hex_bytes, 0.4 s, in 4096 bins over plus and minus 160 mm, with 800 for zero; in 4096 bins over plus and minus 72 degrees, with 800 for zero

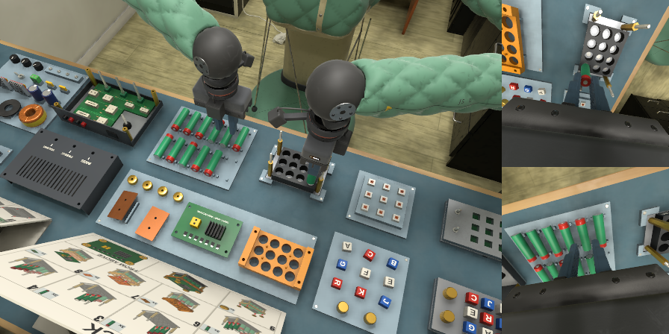R -65 645 496, 0 100 -1, 93 0 -38, 24. L 119 604 368, 0 100 0, 37 0 93, 17. Base. Camera 698, -1 86 52, 100 1 0

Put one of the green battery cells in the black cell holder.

80680387B800800800C8D800800800800800800FFF800800800
